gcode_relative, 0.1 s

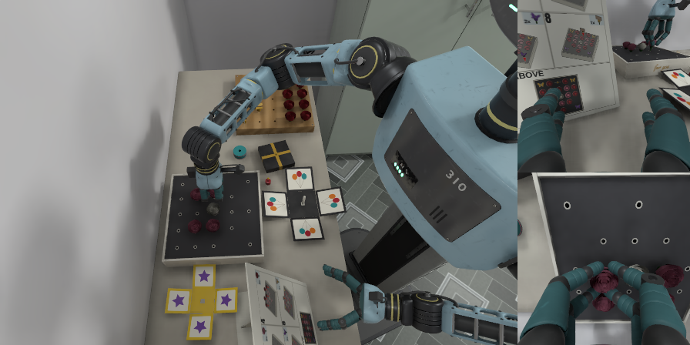R 438 -305 848, 0 0 -100, 34 94 0, 5, tips 19 -7 128, 19 13 130, -19 6 128, -19 -11 130. L 275 63 815, 80 -54 -26, -56 -83 0, 112, tips 19 66 131, 19 -66 131, -19 -66 131, -19 66 131. Base. Camera 483 142 1642, -20 -49 -85, -92 39 -1

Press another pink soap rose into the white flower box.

T1 G91 G1 X0.1 Y0.0 Z-2.8 A0.0 B0.0 C0.0 S0.1
